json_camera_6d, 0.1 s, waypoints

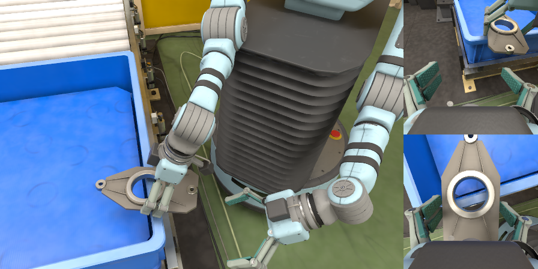R -105 122 664, -39 61 69, 6 -73 68, 112. L 56 196 585, -84 36 40, -2 -76 65, 120. Camera 1011, 1 -68 -73
{"right": {"position": [-0.105, 0.122, 0.664], "rotation": [-0.917, -0.310, -0.251, 0.061, -0.730, 0.680], "gripper": 0.112}, "left": {"position": [0.056, 0.196, 0.585], "rotation": [-0.539, -0.536, -0.650, -0.024, -0.762, 0.648], "gripper": 0.120}}

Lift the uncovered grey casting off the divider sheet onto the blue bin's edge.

{"right": {"position": [-0.106, 0.126, 0.668], "rotation": [-0.923, -0.293, -0.251, 0.043, -0.725, 0.687], "gripper": 0.084}, "left": {"position": [0.041, 0.195, 0.584], "rotation": [-0.501, -0.593, -0.631, 0.029, -0.740, 0.672], "gripper": 0.120}}
